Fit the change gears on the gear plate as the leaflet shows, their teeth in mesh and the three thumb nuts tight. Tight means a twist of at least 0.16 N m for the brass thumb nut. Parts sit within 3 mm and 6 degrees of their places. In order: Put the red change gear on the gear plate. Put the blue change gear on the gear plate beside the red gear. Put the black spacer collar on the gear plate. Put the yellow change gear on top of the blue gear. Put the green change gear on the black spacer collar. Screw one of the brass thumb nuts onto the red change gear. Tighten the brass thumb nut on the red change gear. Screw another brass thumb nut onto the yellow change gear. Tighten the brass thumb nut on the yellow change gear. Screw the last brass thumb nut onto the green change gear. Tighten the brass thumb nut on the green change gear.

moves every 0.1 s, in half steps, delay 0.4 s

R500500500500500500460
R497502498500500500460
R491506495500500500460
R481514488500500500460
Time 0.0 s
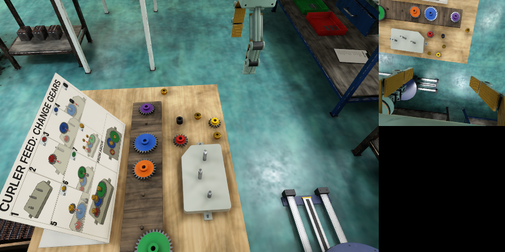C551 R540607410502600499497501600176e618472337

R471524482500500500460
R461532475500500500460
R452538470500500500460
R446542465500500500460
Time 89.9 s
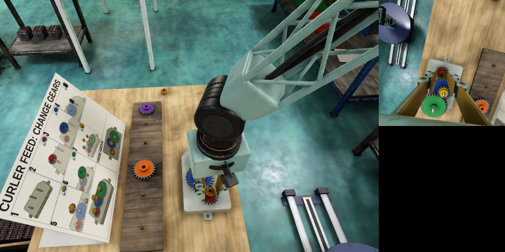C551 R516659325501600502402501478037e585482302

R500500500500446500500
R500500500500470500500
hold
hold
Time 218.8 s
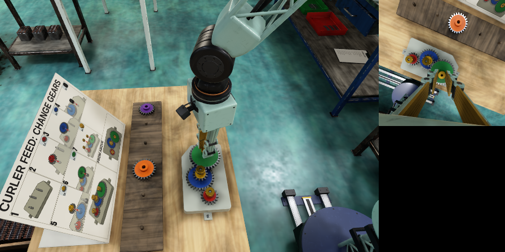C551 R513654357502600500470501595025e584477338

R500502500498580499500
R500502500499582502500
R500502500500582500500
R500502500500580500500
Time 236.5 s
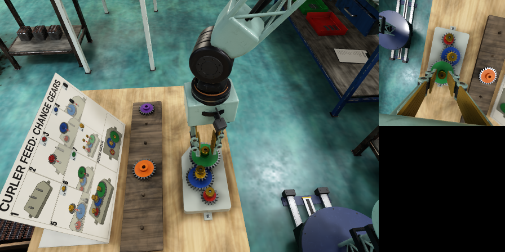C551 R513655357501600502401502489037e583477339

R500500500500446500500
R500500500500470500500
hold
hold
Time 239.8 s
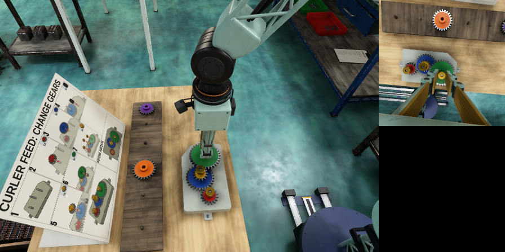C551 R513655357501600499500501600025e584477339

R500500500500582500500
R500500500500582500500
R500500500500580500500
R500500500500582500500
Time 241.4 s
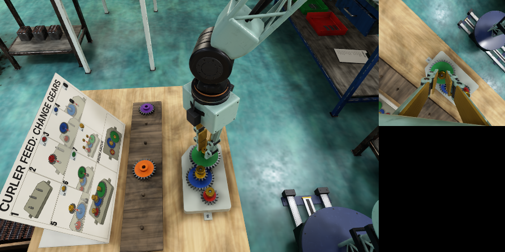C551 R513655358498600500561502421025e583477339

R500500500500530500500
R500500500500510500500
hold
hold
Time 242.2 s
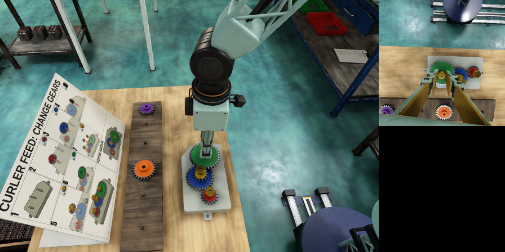C551 R513655358498600502493502400025e583477339

hold
hold
hold
hold
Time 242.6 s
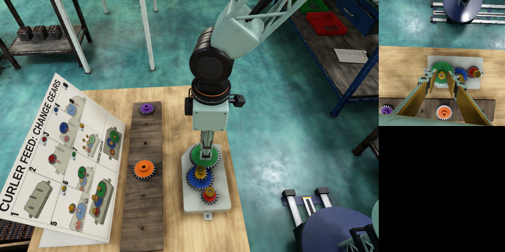C551 R513655358498600502493502400037e583477339

R500500500500478500500
R500500500500454500500
R500500500500436500500
R500500500500424500500
R500500500500420500500
R500500500500420500500
R500500500500418500500
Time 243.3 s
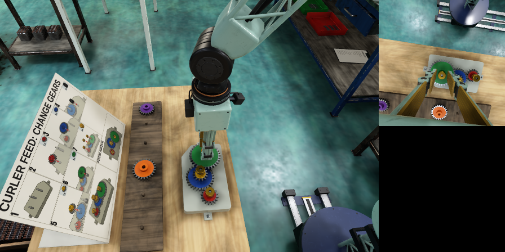C551 R513655358498600501510502401037e583477339

R500500500500418500500
R500500500500418500500
R500500500500420500500
R500500500500420500500
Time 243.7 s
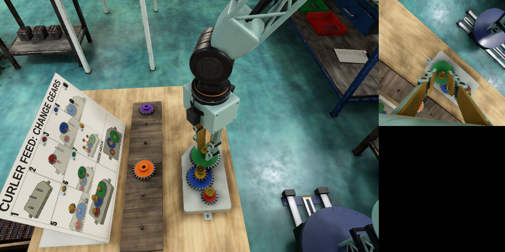C551 R513655358498600500564502423037e583477339

R500500500500418500500
R500500500500418500500
R500500500500418500500
R500500500500420500500
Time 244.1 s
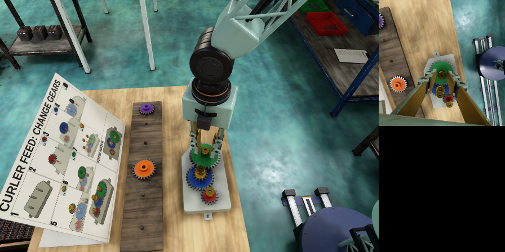C551 R513655358498600499597502475037e583477339

R500500500500420500500
R500500500500418500500
R500500500500418500500
R500500500500418500500
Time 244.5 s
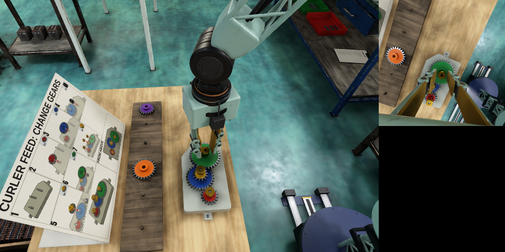C551 R512655357499600498593502537037e583477339

R500500500502420501500
R500500500502420501500
R500500500501420498500
R500500500501418498500
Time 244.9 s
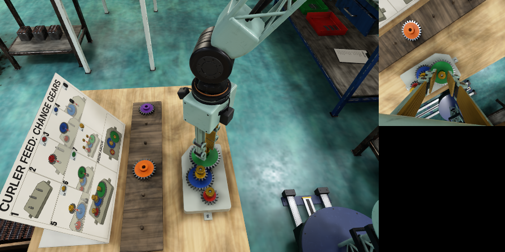C551 R512655357500600497554502584037e583477339

R500500500500418500500
R500500500500420500500
R500500500500420500500
R500500500500418500500
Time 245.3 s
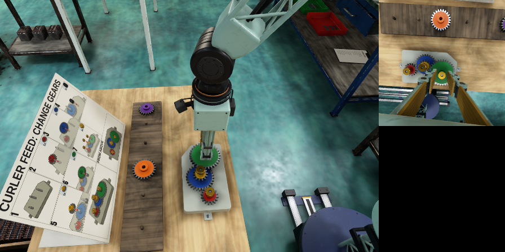C551 R513655357501600499496501600037e583477339

R502500501500418500500
R500500500500420500500
R500500500500420500500
R500500500500420500500
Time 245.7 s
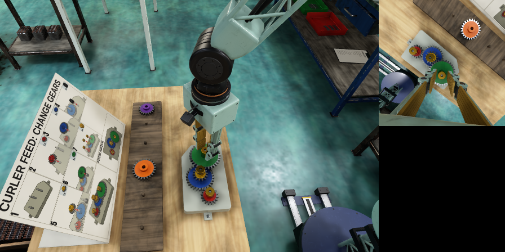C551 R513655356502600500438501579037e583477339

R500500500500418500500
R500500500500418500500
R500500500500418500500
R498502499500420500500
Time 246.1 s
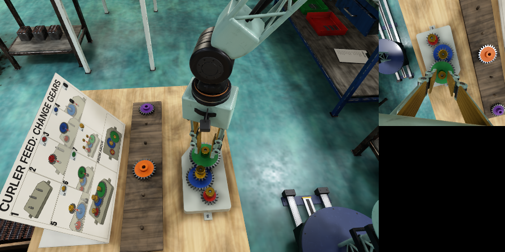C551 R513655357502600501404501528037e583477339

R500500500500420500500
R500500500500422500500
R500500500500432500500
R500500500500446500500
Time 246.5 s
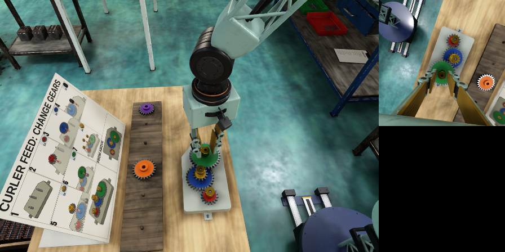C551 R514655357501600502406501467037e583477339

R500500500500470500500
hold
R500500500
hold
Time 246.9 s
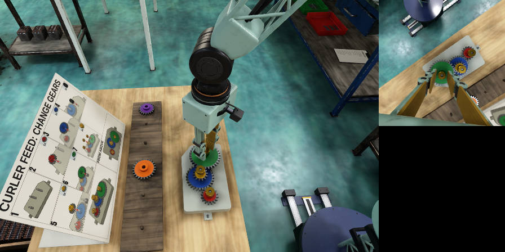C551 R514655357500600502435502424037e583477339

R500500500500500500485
hold
hold
hold
hold
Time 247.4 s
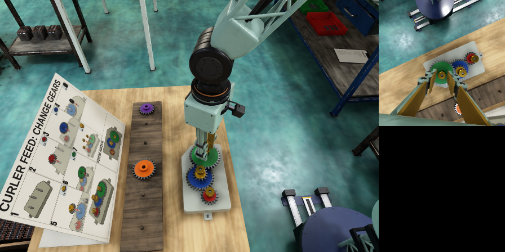C551 R514655357499600502450502413037e583477339

hold
R500500500500522500496
R500500500500546500500
R500500500500564500500
R500500500500574500500
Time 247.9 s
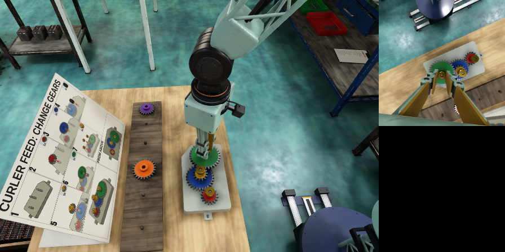C551 R514655357499600502451502413025e583477339

R500500500500580500500
R500500500500582500500
R500500500500582500500
R500500500500582500500
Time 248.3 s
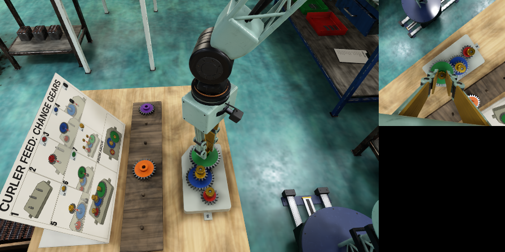C551 R514655357500600502427502432025e583477339

R500500500500582500500
R500500500500580500500
R500500500500580500500
R500500500500582500500
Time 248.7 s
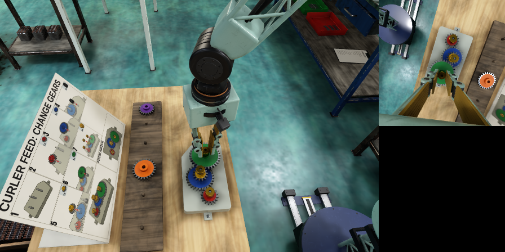C551 R513655357501600502401501487025e583477339

R500500500500582500500
R500500500500582500500
R500500500500580500500
R500500500500580500500
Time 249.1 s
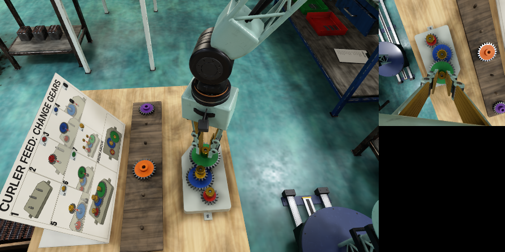C551 R513655357502600501412501547025e583477339

R500500500500582500500
R500500500500582500500
R500500500500582500500
R500500500500582500500
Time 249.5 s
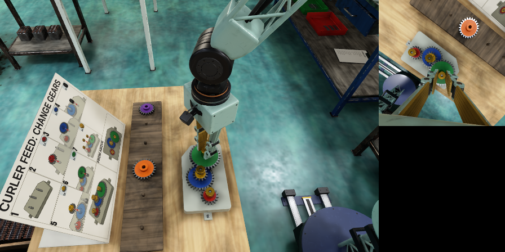C551 R513655356502600500449501586025e583477339

R500500500500580500500
R500500500500580500500
R500500500500582500500
R500500500500582500500
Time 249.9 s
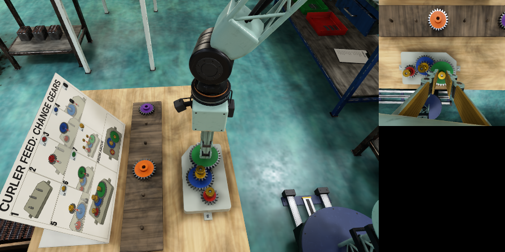C551 R512656357501600498516501599025e583477339

R500500500500582500500
R500500500500580500500
R500500500500582500500
R500500500500582500500
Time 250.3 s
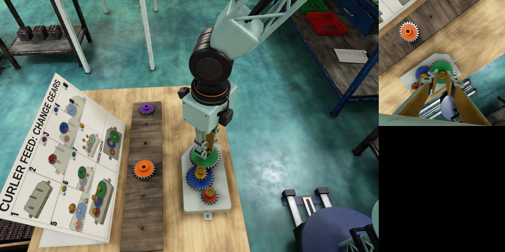C551 R512656357500600498570501571025e583478339

R500500500500580500500
R500500500500580500500
R500500500500582500500
R500500500500582500500
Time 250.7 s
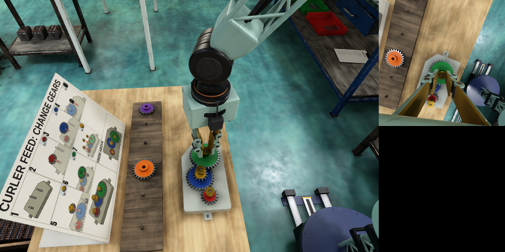C551 R512656357499600498599501516025e583478339

R500500500500582500500
R500500500500582500500
R500500500500582500500
R500500500500580500500
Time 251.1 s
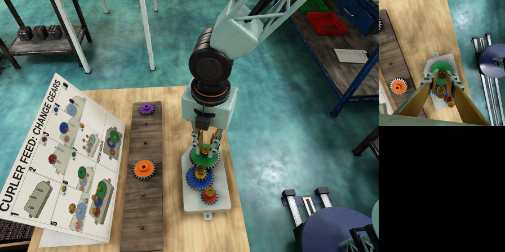C551 R513656358498600499590501456025e583478339

R500500500500578500500
R500500500500568500500
R500500500500554500500
R500500500500530500500
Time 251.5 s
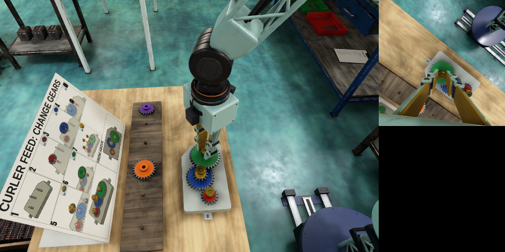C551 R513656358498600501547501412025e583478339

hold
hold
R500500500500500500514
R500500500500500500512
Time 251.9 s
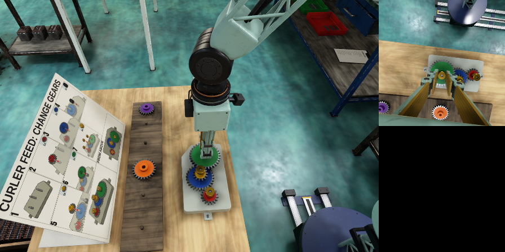C551 R513656358499600501498501400025e583478339

hold
hold
hold
hold
hold
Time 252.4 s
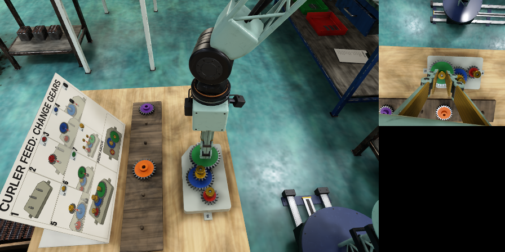C551 R513656358499600501493501400025e583478339

hold
R500500500500480500500
R500500500500458500500
R500500500500438500500
R500500500500426500500
R500500500500420500500
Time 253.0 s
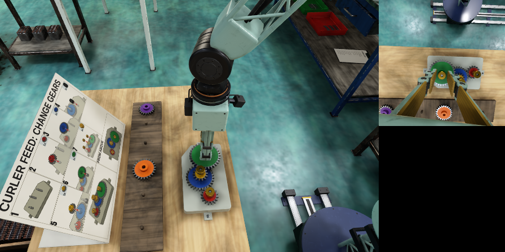C551 R513656358499600501494501400037e583478339

R500500500500420500500
R500500500500420500500
R500500500500420500500
R500500500500420500500
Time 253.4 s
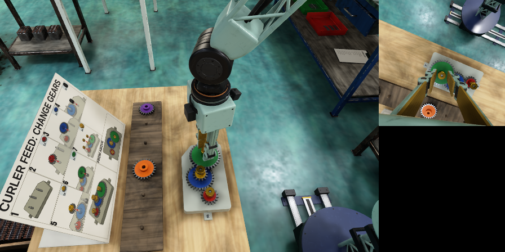C551 R513656358498600501536501407037e583478339

R500500500500420500500
R500500500500420500500
R500500500500420500500
R500500500500422500500
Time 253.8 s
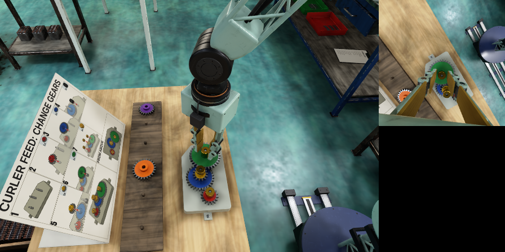C551 R513656358498600500583501445037e583478339

R500500500500422500500
R500500500500420500500
R500500500500420500500
R500500500500420500500
